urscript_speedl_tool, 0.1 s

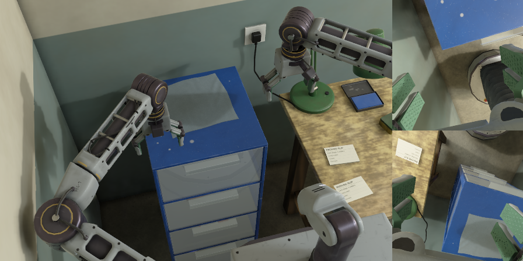R 210 991 943, 0 100 0, -97 0 -23, 112. L -167 1114 861, 0 100 0, 97 0 23, 112. Camera 1466, -4 77 63, 100 5 0

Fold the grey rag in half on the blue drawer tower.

speedl(in_tool([-0.005, -0.003, 0.004, 0.00, 0.00, 0.00]), a=5) # right
rq_move(7) # right
speedl(in_tool([0.002, 0.004, -0.003, 0.00, 0.00, 0.01]), a=5) # left
rq_move(7) # left
